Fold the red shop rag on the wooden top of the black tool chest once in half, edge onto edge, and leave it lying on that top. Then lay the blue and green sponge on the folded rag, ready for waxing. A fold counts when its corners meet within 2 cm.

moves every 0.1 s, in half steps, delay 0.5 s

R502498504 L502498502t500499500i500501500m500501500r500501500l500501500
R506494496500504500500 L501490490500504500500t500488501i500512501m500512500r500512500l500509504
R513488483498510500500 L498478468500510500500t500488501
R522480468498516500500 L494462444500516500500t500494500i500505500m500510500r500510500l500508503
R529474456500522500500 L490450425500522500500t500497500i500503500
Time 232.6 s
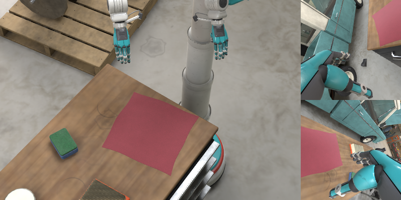C555 R477814518500600500516500401063t510492581i514569582m503570583r492570580l481569568e467770588 L552827532500600500484500599063t510508581i514431582m503430583r492430580l481431568e591795584

R532470449500526500500 L489442413498526500500t500494500i500502500
R532470447498526500500 L491440408498526500500t501479497i500511499m500505499
R532470449498526500500 L491440410500526500500t500492500i500503500m500503500
R532468451498526500500 L489438413500526502500t500505500i500499500m500499500
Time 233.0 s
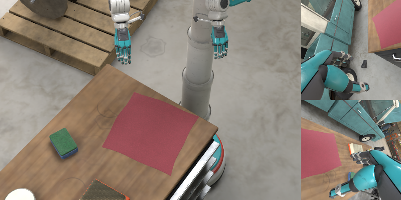C555 R479812515500600500509500400063t510492581i514569582m503570583r492570580l481569568e468772584 L551822525500600500491500600046t510497582i514441583m503442583r492441580l481440571e590795578

R533468453498528500500 L489438415498528502500i500495500e489446415
R533470453498528500500 L489438415498528500500m500498500e499430412
R532470451498526500500 L489440415498526500500t500503500e501414412
R532470451498524500500 L489440415500526500500e494400420
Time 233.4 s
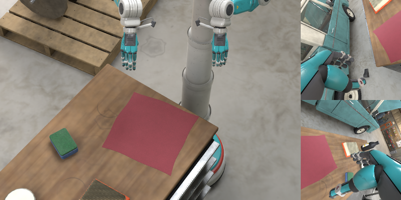C555 R485806503500600499490499400063t510492581i514569582m503570583r492570580l481569568e470777572 L548810505500600500510500600027t510484581i514448583m503446582r492443580l481442572e587790561

R529472458498522500500 L492446422500524500500e483402437
R523476466498518500500 L493454438498518500500e475412456
R515482481500512500500 L497468464498510502500e476438476
L501484490
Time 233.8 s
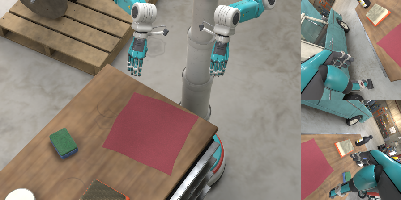C555 R492800492500600498470498405063t510492581i514569582m503570583r492570580l481569568e476780557 L545798486500600500530500595042t510495582i514443583m503443583r492443580l481442572e586776543

hold
hold
hold
hold
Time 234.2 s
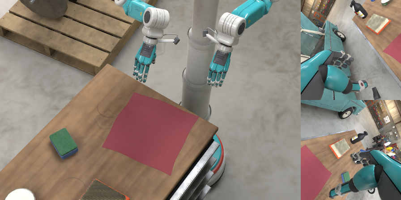C555 R496795483499600498458498409063t510492581i514569582m503570583r492570580l481569568e483780547 L543788472500600500542500591042t510495582i514443583m503443583r492443580l481442572e582759533

hold
R504498504 L505498510
R504498506
L507498510
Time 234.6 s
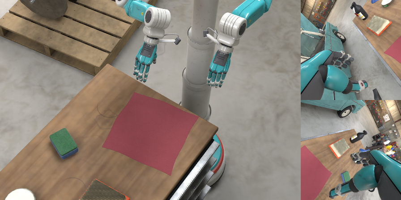C555 R496795484499600498457498410063t510492581i514569582m503570583r492570580l481569568e483780547 L543788472499600499542501591042t510495582i514443583m503443583r492443580l481442572e582758533

hold
hold
hold
R502500504 L502500506
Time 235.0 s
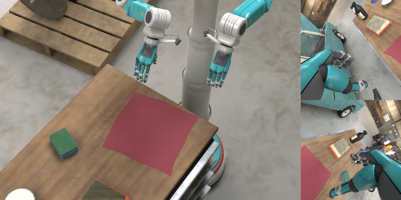C555 R497795483499600498458498409063t510492581i514569582m503570583r492570580l481569568e483780547 L544788472499600500542501591042t510495582i514443583m503443583r492443580l481442572e583759533

R502506504e506510496 L502506506e494504498
R502514504e510520495 L503514508e492516501
R502522504e510528495 L503520508e492524501
R502530504e508534495 L503528508e492530501
R502538504e508542495 L502538506e492538501
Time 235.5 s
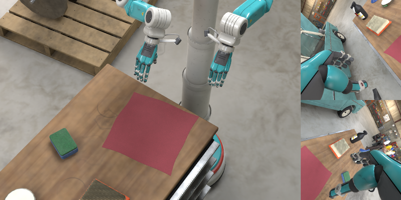C555 R497795484499600498458498409063t510492581i514569582m503570583r492570580l481569568e483780547 L544788472499600500542501591042t510495582i514443583m503443583r492443580l481442572e583759533

R502544504e508546497 L502544506e490544501
R502550504e508548499 L502550506e490546501
R502548504e506546500 L502548506e492544501
R502544504e506546498 L502546506e494542500
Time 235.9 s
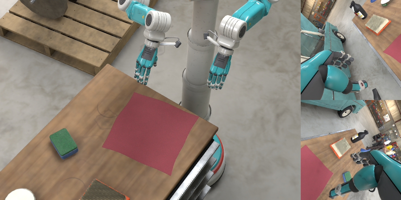C555 R497800484499600498458498409063t510492581i514569582m503570583r492570580l481569568e485786547 L544793472499600500542501591042t510495582i514443583m503443583r492443580l481442572e582765533

R500540504e506544496 L504542506e494540498
R502540504e506544496 L504540506e494540498
R502542504e506544496 L502540506e494540498
R502542504e504544496 L502542506e494542498
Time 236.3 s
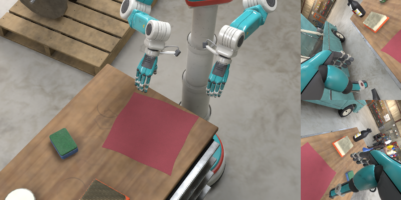C555 R497809484499600498458498409063t510492581i514569582m503570583r492570580l481569568e485794547 L544802472499600500542501591042t510495582i514443583m503443583r492443580l481442572e582772533

R502542504e504544496 L502542506e494542498
R502540504e506544496 L502540506e496540498
R502542504e506544496 L502542506e496540498
R502540504e504544496 L504540506e496542498
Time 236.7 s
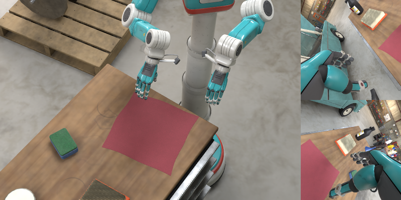C555 R497820484499600498458498409063t510492581i514569582m503570583r492570580l481569568e486806547 L544813472499600500542501591042t510495582i514443583m503443583r492443580l481442572e581785534

R502542504e504544496 L504542506e494544498
R502544504e506546498 L502544506e494542498
R500542504e506544498 L502542506e496540498
R500540504e504542496 L502538506e496540498
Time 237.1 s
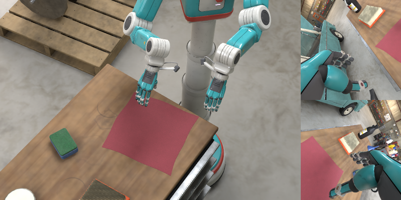C555 R497829484499600498458498409063t510492581i514569582m503570583r492570580l481569568e487816547 L544822472499600500542501591042t510495582i514443583m503443583r492443580l481442572e581794534

R502540504e504542496 L502540506e496542498
R502542504e506544496 L502544506e496542498
R502540504e506544496 L502540506e496540498
R502540504e504542496 L502540506e496540498
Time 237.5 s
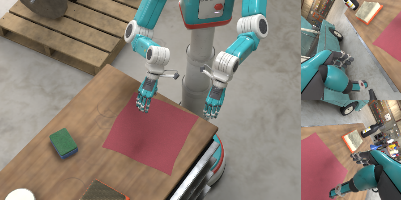C555 R497839484499600498458498409063t510492581i514569582m503570583r492570580l481569568e487825548 L544832472499600500542501591042t510495582i514443583m503443583r492443580l481442572e581804534

R502540504e504542496 L502540506e496540498
R502540504e504542496 L502540506e496540498
R502542504e506542496 L502540506e496540498
R502540504e506542496 L502538506e496538498
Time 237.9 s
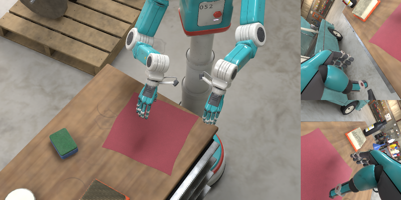C555 R497847484499600498458498410063t510492581i514569582m503570583r492570580l481569568e488832547 L544840472499600500542501591042t510495582i514443583m503443583r492443580l481442572e581812534

R502538504e506542496 L502538504e496538498
R500538502e504542494 L502540504e496540498
R500540502e506544494 L502540506e496542498
R502540504e506544496 L502540506e496542498
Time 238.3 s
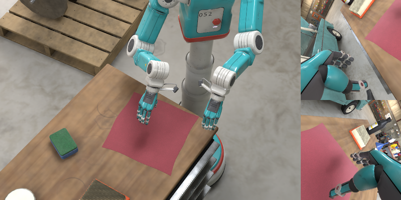C555 R497856484499600498458498409063t510492581i514569582m503570583r492570580l481569568e488842547 L544849472499600500542501591042t510495582i514443583m503443583r492443580l481442572e580821534

R502534504e506542494 L502536504e496540496
R502528504e505540490 L504528504e496538496
R502520502e505530492 L502518506e496528496
R500510502e506518494 L502510506e496514498
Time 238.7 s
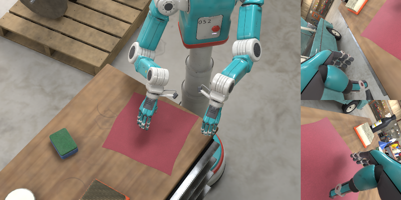C555 R497865484499600498458498409063t510492581i514569582m503570583r492570580l481569568e489853547 L544858472499600500542501591042t510495582i514443583m503443583r492443580l481442572e580833534

R500504504
hold
hold
hold
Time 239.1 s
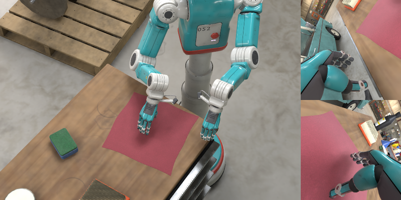C555 R497872484499600498458498409063t510492581i514569582m503570583r492570580l481569568e490862546 L544865472499600499542501591042t510495582i514443583m503443583r492443580l481442572e580841533

hold
R502504502
R500508502
R500510502
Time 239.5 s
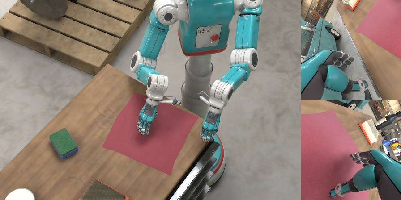C555 R497872484499600498458498410063t510492581i514569582m503570583r492570580l481569568e490863546 L544865472499600499542501591042t510495582i514443583m503443583r492443580l481442572e580842533

R500510502498500502500
R500510502
R500510502 L502500504
R500510502
R500508502
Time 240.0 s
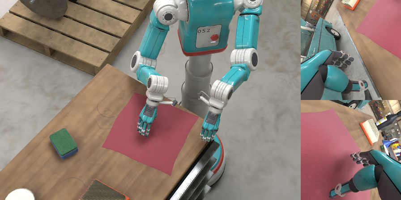C555 R496874484499600498458498409063t510492581i514569582m503570583r492570580l481569568e490863547 L544865472499600500542501591042t510495582i514443583m503443583r492443580l481442572e580842533

R500506502
R502506502
R502506504
R502506504
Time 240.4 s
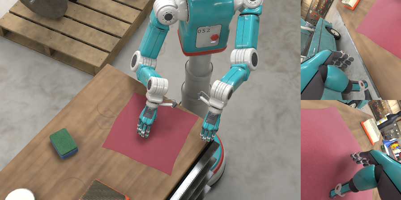C555 R496877483498600497458497409063t510492581i514569582m503570583r492570580l481569568e490864548 L544866472499600500542501591042t510495582i514443583m503443583r492443580l481442572e580842533

R500506504
R500506504
R502498504
hold
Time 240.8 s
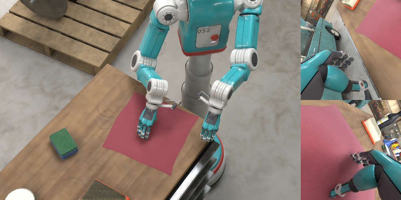C555 R496878483498600497458497409063t510492581i514569582m503570583r492570580l481569568e491864548 L544866472499600500542501591042t510495582i514443583m503443583r492443580l481442572e580842533

hold
hold
hold
hold
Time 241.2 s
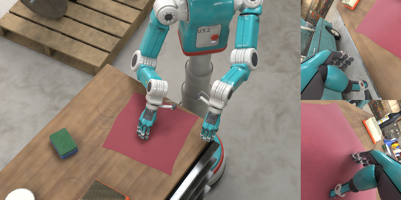C555 R496879483498600498458497410063t510492581i514569582m503570583r492570580l481569568e491864549 L544866472499600500542501591042t510495582i514443583m503443583r492443580l481442572e580842533

R502500504
R504502504
R513502507
R521500510
R527500512t502500500
R529502514
R531502514t503500500
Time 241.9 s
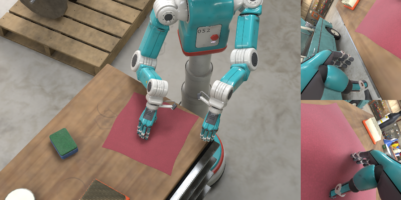C555 R496879483498600497458497409063t509492581i514569582m503570583r492570580l481569568e491864549 L544866472499600500542501591042t510495582i514443583m503443583r492443580l481442572e580842533

R531500514
R529500512t504500500
R525500512t504500500
R521500510
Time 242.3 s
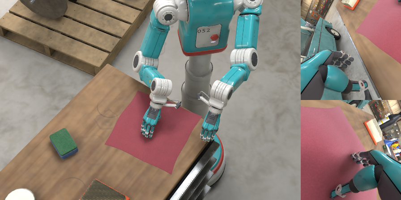C555 R501879485498600497458497409063t508492581i514569582m503570583r492570580l481569568e493865549 L544866472499600500542501591042t510495582i514443583m503443583r492443580l481442572e580842533

R515500507
hold
hold
hold
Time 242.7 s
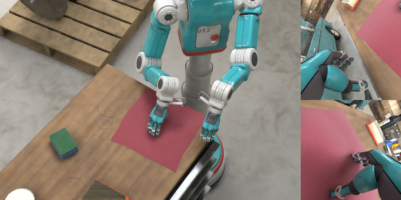C555 R506879487498600498458497409063t509492581i514569582m503570583r492570580l481569568e496866550 L544866472499600500542501591042t510495582i514443583m503443583r492443580l481442572e580842533

R500498504
R498494504t503501500
R496490504t502501500
R496488504t500501500
R496490504t498499500
R498496504t498499500
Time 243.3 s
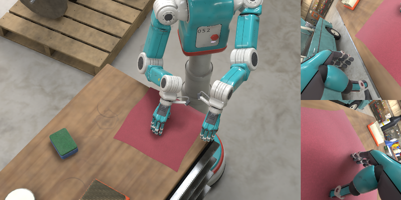C555 R508879487499600498458497409063t510492581i514569582m503570583r492570580l481569568e496867550 L544866472499600500542501591042t510495582i514443583m503443583r492443580l481442572e580842533

R500502504t498499500
R502506504
R502506504500500498500
R502506502
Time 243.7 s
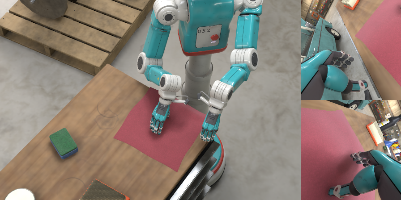C555 R507877488498600497458497409063t513493581i514569582m503570583r492570580l481569568e496867550 L544866472499600500542501591042t510495582i514443583m503443583r492443580l481442572e580842533

R502506502
R502506504
R502498504
hold
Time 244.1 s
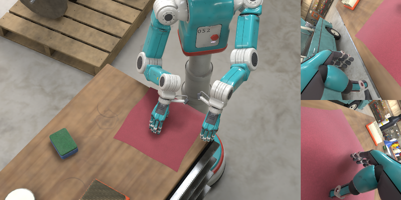C555 R507878488498600497458497409063t510492581i514569582m503570583r492570580l481569568e496867550 L544866472499600500542501591042t510495582i514443583m503443583r492443580l481442572e580842533

hold
hold
Rt500501500
hold
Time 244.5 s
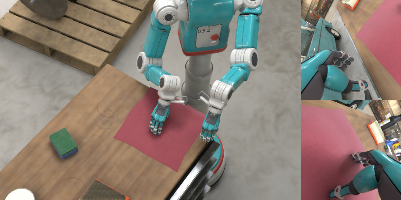C555 R507879488499600497458497409063t510492581i514569582m503570583r492570580l481569568e496867550 L544866472499600500542501591042t510495582i514443583m503443583r492443580l481442572e580842533

hold
R500500502
R500502504t501501500
Rt501502500
R504500506
R507500508t500503501
R507500510t501503501
R507500512
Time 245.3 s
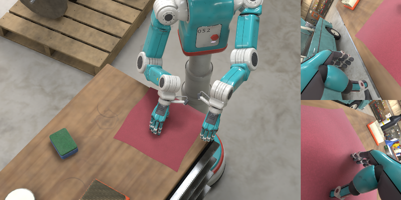C555 R507879488499600497458497409063t510492581i514569582m503570583r492570580l481569568e496867550 L544866472499600500542501591042t510495582i514443583m503443583r492443580l481442572e580842533

R507502512t501500500
R507502510
R507502510t501498500
R507502508
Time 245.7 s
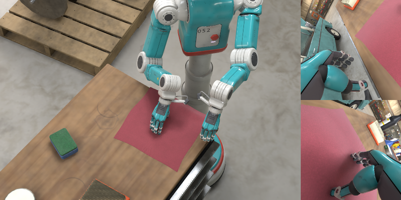C555 R507879489499600497458497409063t510495581i514569582m503570583r492570580l481569568e496867551 L544866472499600500542501591042t510495582i514443583m503443583r492443580l481442572e580842533

R507502508t502499500
R504502506
hold
hold
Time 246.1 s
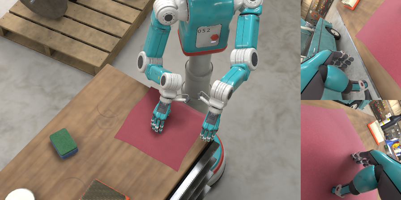C555 R508879490499600498458498409063t510497582i514569582m503570583r492570580l481569568e496868552 L544866472499600500542501591042t510495582i514443583m503443583r492443580l481442572e580842533

hold
hold
hold
Rt503499500
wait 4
Rt503499500
hold
hold
hold
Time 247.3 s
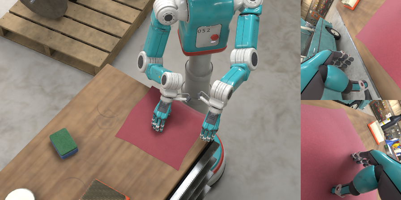C555 R509879491499600498458498409063t511496582i514569582m503570583r492570580l481569568e496868552 L544866472499600500542501591042t510495582i514443583m503443583r492443580l481442572e580842533

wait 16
R502500502
R500496500
R500492498
R500490496498500502500t501500499
R498490496t498497500
Rt497497500
R500502502
R502506502t499499500
R502506504
R502506504
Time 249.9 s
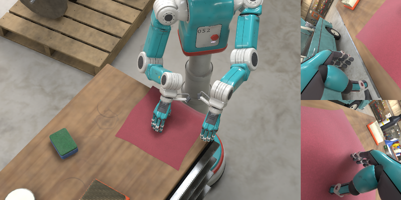C555 R508878490499600497458497409063t513496581i514569582m503570583r492570580l481569568e496867551 L544866472499600500542501591042t510495582i514443583m503443583r492443580l481442572e580842533

R502506504
R502506502
R502498502
hold
